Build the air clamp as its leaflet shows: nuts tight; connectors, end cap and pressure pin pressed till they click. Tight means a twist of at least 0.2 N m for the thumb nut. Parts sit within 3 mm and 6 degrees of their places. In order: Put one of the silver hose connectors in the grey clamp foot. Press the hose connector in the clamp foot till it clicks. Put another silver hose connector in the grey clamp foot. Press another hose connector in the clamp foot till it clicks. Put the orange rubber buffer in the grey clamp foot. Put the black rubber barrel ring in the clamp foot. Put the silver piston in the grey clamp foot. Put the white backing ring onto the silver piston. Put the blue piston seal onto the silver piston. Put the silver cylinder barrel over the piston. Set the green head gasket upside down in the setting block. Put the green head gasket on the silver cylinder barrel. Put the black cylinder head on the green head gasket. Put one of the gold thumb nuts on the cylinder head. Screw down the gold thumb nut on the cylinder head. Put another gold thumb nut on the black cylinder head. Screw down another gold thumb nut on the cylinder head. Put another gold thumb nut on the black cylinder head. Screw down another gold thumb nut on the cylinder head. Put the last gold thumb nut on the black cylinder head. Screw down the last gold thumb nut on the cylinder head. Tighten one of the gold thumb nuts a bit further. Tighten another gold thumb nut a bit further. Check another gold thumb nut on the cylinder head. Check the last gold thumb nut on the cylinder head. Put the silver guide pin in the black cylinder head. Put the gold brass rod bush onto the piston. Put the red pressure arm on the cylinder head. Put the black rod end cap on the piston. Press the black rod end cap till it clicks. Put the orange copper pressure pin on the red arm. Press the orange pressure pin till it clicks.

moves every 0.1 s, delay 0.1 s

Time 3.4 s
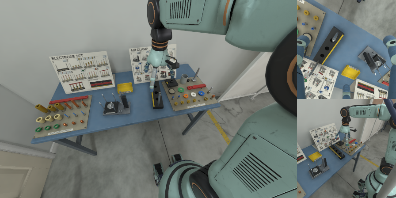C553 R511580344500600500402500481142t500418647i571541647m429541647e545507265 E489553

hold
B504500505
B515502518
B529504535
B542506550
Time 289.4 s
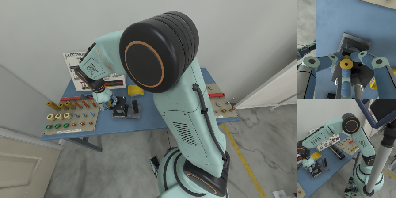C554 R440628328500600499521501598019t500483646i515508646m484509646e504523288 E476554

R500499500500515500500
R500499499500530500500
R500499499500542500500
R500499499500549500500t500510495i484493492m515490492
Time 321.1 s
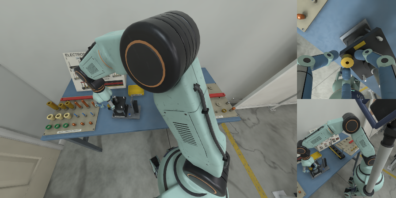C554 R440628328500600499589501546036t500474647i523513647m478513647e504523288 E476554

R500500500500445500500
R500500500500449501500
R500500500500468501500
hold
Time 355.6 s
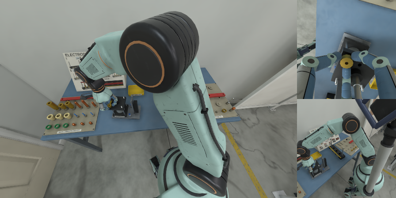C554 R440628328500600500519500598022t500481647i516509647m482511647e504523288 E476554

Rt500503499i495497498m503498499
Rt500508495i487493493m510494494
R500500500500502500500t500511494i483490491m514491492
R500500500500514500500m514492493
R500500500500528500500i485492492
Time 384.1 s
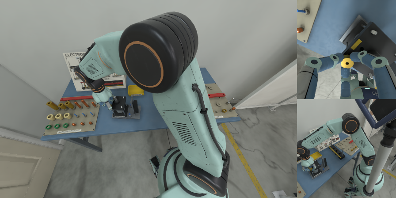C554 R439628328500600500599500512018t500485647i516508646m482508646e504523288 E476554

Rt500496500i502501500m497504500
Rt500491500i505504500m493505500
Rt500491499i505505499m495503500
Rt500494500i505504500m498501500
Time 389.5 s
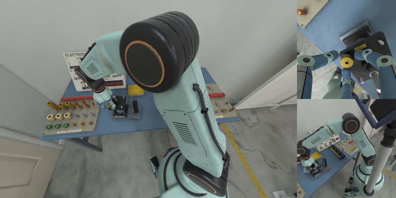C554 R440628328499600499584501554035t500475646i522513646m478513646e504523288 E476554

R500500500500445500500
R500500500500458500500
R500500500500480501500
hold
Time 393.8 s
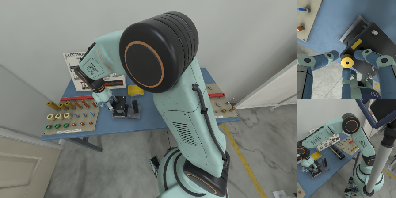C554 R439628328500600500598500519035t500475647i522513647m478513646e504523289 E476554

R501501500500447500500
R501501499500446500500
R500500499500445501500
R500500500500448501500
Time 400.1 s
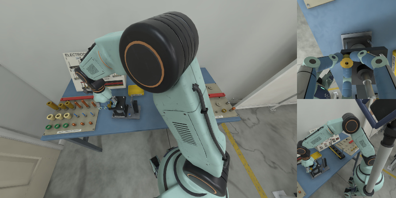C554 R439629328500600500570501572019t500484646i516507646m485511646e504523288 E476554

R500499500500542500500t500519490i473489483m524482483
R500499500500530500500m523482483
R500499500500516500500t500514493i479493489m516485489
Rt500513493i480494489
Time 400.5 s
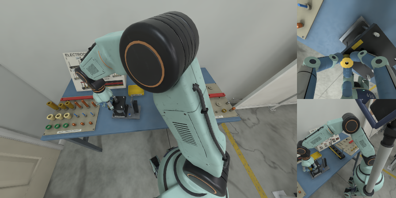C554 R440629328499600500599501517018t500484646i516507646m486511646e504523288 E476554

Rt500514493i478493488m517484488
Rt500516491i476491486m519483486
Rt500518490i474490484m522482484
Rt500519490i472490483m523481483
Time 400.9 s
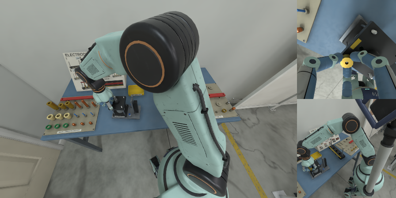C554 R440629328499600500599501512018t500484646i515508646m485510646e504523288 E476554

R500498499
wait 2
Rt500515492i479491488m518486488
Rt500505498i492497497m506495497
Rt500499500i501501500m499500500
Rt500497500i502502500m497501500
Rt500495500i503503500m496502500
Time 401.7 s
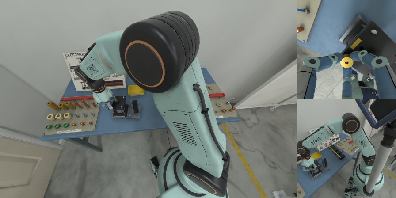C554 R440628328499600500599501512021t500483646i517508647m485511647e505523288 E476554

Rt500493500i505504499m494503500
Rm495501500
Ri503502500
R500500500500496500500
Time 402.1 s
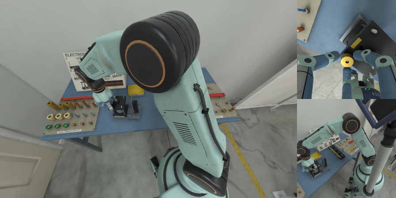C554 R440628328499600500599501512033t500476646i521512646m479513646e505523288 E476554

R500500500500477500500
R500500500500456500500
R499500500500447500500
R499500501500445500500
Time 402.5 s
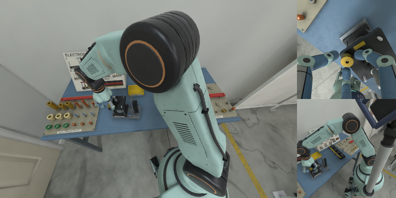C554 R440628328500600500589501545035t500475646i523513646m478513646e504523288 E476554

R500500501500445500500
R500500500500449500500
R500500499500468500500
R500500500500489500500
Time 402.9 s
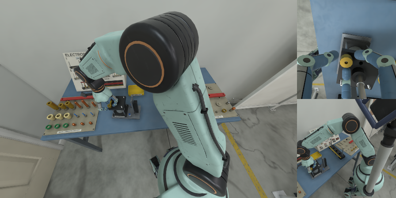C554 R439628328500600500529500596035t500475646i523513646m478513646e504523288 E476554

hold
R500500500
hold
hold
hold
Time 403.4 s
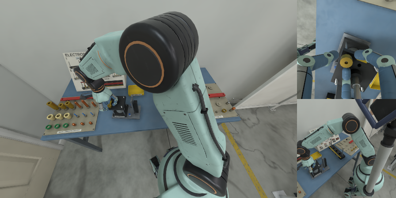C554 R439628328500600500520500598035t500475646i523513646m478513646e504523288 E476554

R500501500
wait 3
Rt500504500i496498500m504498500
hold
Rt500504500i496498500m504498500
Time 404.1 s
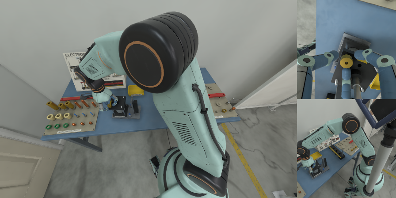C554 R439628328500600500520500598034t500476646i522512646m478512646e504523288 E476554

Rt500504500i496498500m504498500
Rt500504500i496498500m504498500
Rt500504500i496498500m500500499
Rt500502500i496498500m499500499
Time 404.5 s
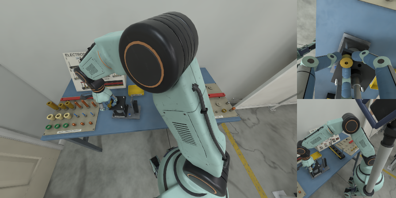C554 R439628328500600500520500598023t500481646i517510647m482510647e504523288 E476554

Rt500501500i499499499m503498499
Rt500508496i490494494m513492494
Rt500514493i482490489m521488489
Rt500514493i482490489
Rt500514493m520489489
R500499500500507500500i482491490m521489489
R500499500500521500500t500514493i481491489m521489488
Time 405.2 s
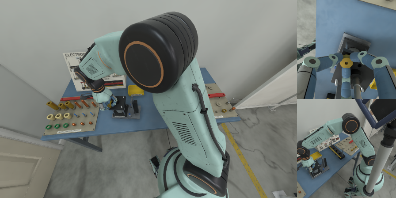C554 R439628328500600500520500598019t500484646i515508646m483509646e504523288 E476554

R500499500500535500500m521488488
R500500500500545500500t500515492i479491488
R500500500500550500500m520485488
R500500500500553500500t500516492i477492487m519484487
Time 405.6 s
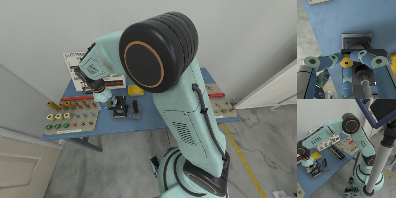C554 R439628328500600499570500571018t500484646i516506646m486511646e504523288 E476554

R499500500500547500500i476492486
R499500500500537500500t500517491i475492486m519483486
R499499500500523500500t500518490i474491484m520482485
R500499500500510500500t500519490i472491483m521480484
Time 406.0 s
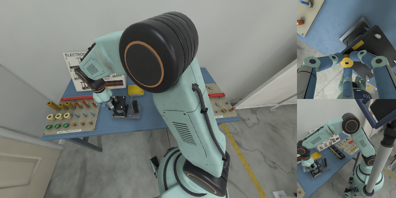C554 R439628328500600499599500517018t500484645i516506646m486512646e504523289 E476554

hold
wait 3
Rt500510495i485495493m512490493
Rt500501500i499500500m501500500
Rt500498500i502501500m498501500
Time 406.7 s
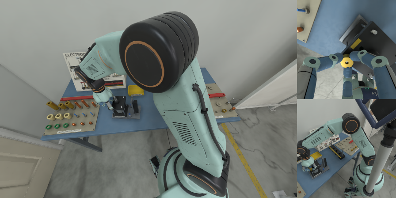C554 R439628328500600500599500512019t500484646i516506646m486512646e504523288 E476554

Rt500496500i503502500m496501500
Rt500493500i504504500m494501500
Rt500493500i504505500m494501500
Rm496500500
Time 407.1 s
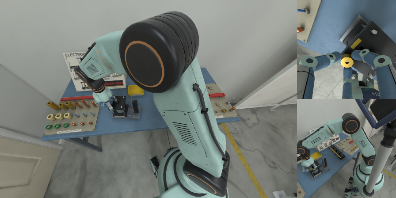C554 R439628328500600500599500512029t500478646i520509646m481514646e504523288 E476554

Rt500498500
R500500499500488500500
R499500499500466500500i500501500
R500500500500450500500
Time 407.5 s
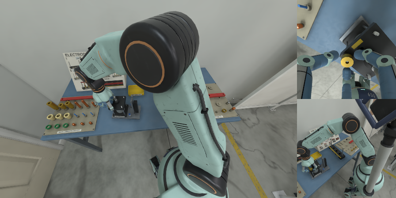C554 R439628328500600499596500526035t500475646i523512646m478513646e504523288 E476554

R501500500500445500500
R501500500500445500500
R500500500500445501500
R500500500500458501500
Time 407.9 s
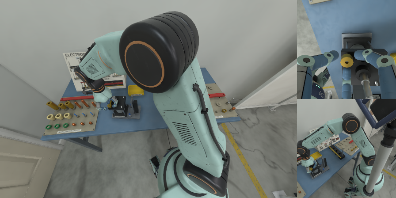C554 R440628328500600500546500589035t500475646i522513646m478513646e504523288 E476554

R500500500500480500500
hold
hold
R500500500500500500500t500504500i496498500m504497500
hold
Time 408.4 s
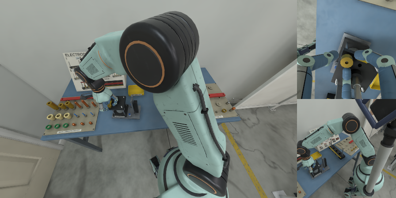C554 R440628328500600499520501598035t500475646i522513646m478513646e504523288 E476554

Rt500504500i496498500
Rt500504500i496498500m504497500
Rt500504500i496498500m504498500
Rt500504500i496498500m500499500
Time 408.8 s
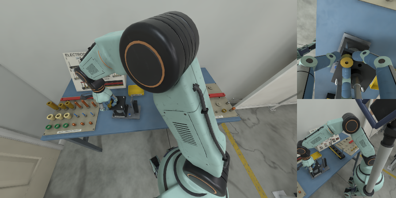C554 R440628328500600499519501598025t500480646i518510646m482510647e504523288 E476554

Rt500504501i498499500m499500500
Rt500503499i495497498m506496498
Rt500510495i486491492m517491492
Rt500513492i481488488m522488488
Ri482489489m520489488
hold
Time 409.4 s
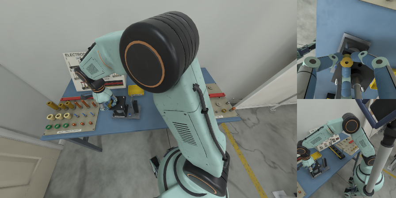C554 R440628328500600499520501598019t500484646i515509646m484509647e504523288 E476554

R500500500500502500500m519490489
R500500500500514500500
R500500499500528500500i482490490
R499500499500540500500
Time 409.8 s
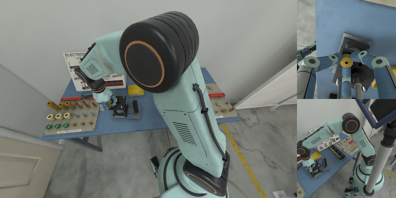C554 R440628328500600499528501596018t500483645i516508646m485510646e504523288 E476554

R499500500500549500500i480493489m516487489
R499500500500552500500t500514493i476494487m517483488
R499500500500551500500t500516492i473493485m519481486
R499500501500542500500t500514493i475495487m516482488
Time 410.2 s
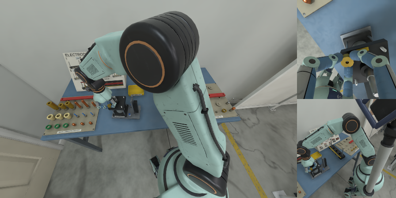C554 R440628328500600500583500556018t500484645i517506646m487512646e504523288 E476554

R499500500500530500500t500516492i472495485m517479486
R500500499500517500500t500518490i471496484m519475483
Ri471498484m518473483
Ri471500484m517472483
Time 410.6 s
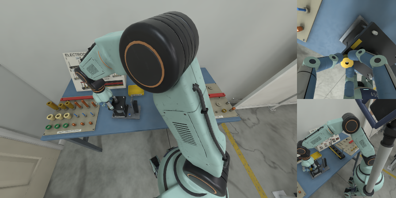C554 R439628328499600500599501513018t500484645i516502645m489515646e504523288 E476554

Ri470501484m517471483
hold
Rt501518490i470502484m516470482
hold
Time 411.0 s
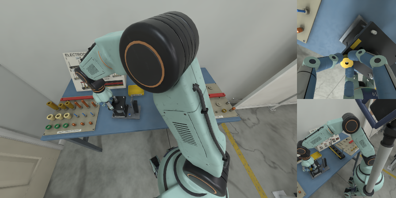C554 R439628328499600500599501512017t500484645i516503645m488515646e504523288 E476554

Rt501518490i470503484m516469482
hold
Rt501518490i470504485m516468482
hold
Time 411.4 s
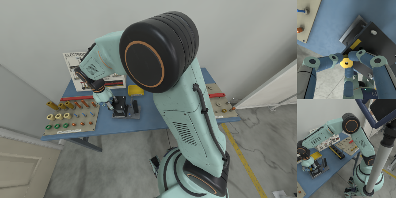C554 R439628328499600500599501512017t500484645i515504645m487514646e504523288 E476554

hold
hold
hold
hold
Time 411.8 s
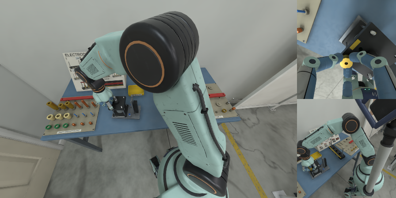C554 R439628329500600500599500512017t500484645i514507645m485512647e504523288 E476554

hold
hold
hold
Rt501518490i472502485m519470480
hold
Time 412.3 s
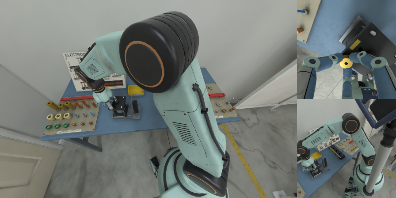C554 R439628329500600500599500512017t500484645i513507645m484511647e504523288 E476554

hold
hold
hold
Rt501518490i474500486m521471480
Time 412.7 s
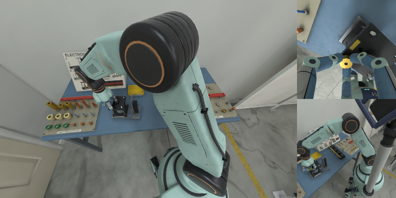C554 R439628329500600500599500512018t500484645i512509645m483510647e504523288 E476554

Rt501517490i475498486m522473480
Rt500508496i489497495m513488493
Rt500499500i500501500m500500501
Rt500498500i502502500m498501500
Rt500496500i502503500m495501500
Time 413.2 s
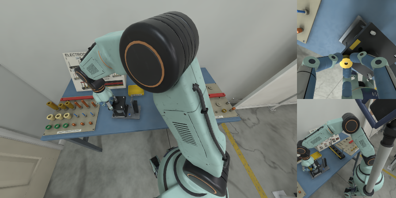C554 R439628329500600500599500512020t500483645i514508646m483512647e504523288 E476554

Rt500493500i505504499m494501499
Rt500494501i505504500
Rt500496501i505504500m498501500
Ri503501501
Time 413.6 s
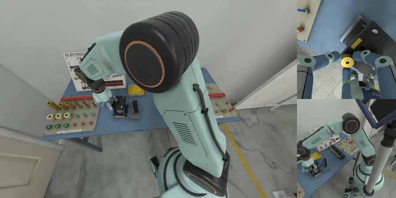C554 R439628328499600500599501512033t500476646i521513646m478513647e504523288 E476554

R500500500500485500500
R500499501500463500500t500499500i500499500
R500500501500449500500
R500501500500445500500
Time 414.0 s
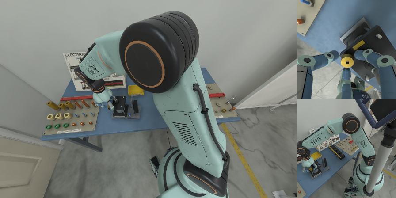C554 R439628328500600500593501537036t500475646i523513647m477513647e504523288 E476554

R500500500500445500500
R500500500500445500500
R500500501500459500500
R500500501500482500500
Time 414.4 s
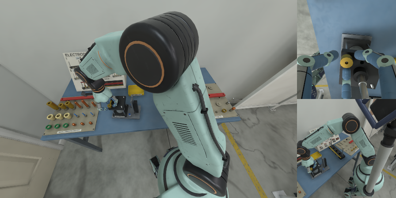C554 R439628328500600500535500594036t500474646i523513646m477513647e504523288 E476554

hold
R500500500
Rt500501500m502500499
Rt500504500i496498500m505498499
